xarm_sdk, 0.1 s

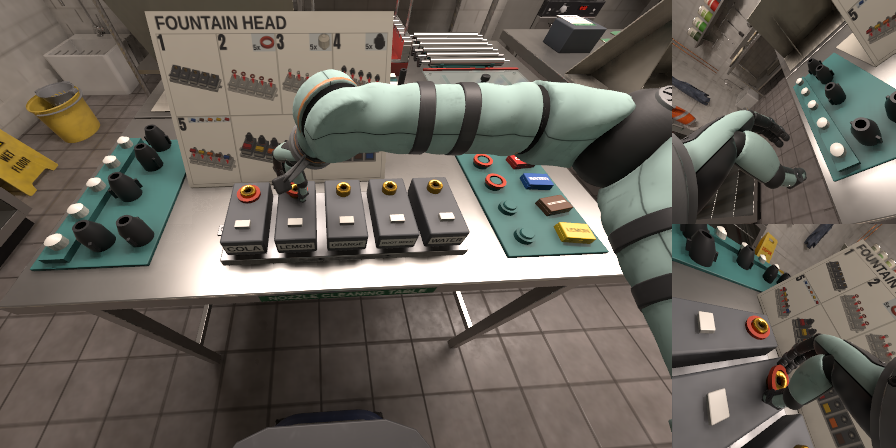R 550 48 74, 0 0 -100, 81 59 0, 35, tips 13 15 105, 17 61 105, 3 62 106. L 462 483 142, 0 0 -100, -96 -26 0, 42, tips 12 -12 104, 18 -67 105, 4 -67 105. Base. Head -3 37. Camera 225 -3 405, 59 -5 -81, -6 -100 2
right.set_servo_cartesian([549.7, 47.7, 73.9, 180.0, 0.1, 125.9])
right.set_gripper_position(366)
right.move_thumb(12.6, 14.6, 104.8)
right.move_index(17.3, 61.5, 105.2)
right.move_middle(3.0, 62.2, 105.7)
left.set_servo_cartesian([462.1, 483.0, 142.1, -179.9, -0.1, -74.7])
left.set_gripper_position(446)
left.move_thumb(12.3, -12.2, 104.0)
left.move_index(17.7, -66.9, 105.2)
left.move_middle(3.5, -67.1, 104.8)
base.move(0.0, 0.0, 0.0)
head.move(-3.4, 37.1)

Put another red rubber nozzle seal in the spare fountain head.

right.set_servo_cartesian([550.1, 47.5, 73.3, 179.9, 0.1, 125.9])
right.set_gripper_position(348)
right.move_thumb(12.6, 15.5, 104.8)
right.move_index(18.0, 60.4, 105.2)
right.move_middle(3.0, 61.7, 106.1)
left.set_servo_cartesian([462.4, 483.0, 141.9, -179.9, -0.1, -74.7])
left.move_thumb(12.2, -11.9, 104.0)
left.move_index(17.7, -67.1, 105.2)
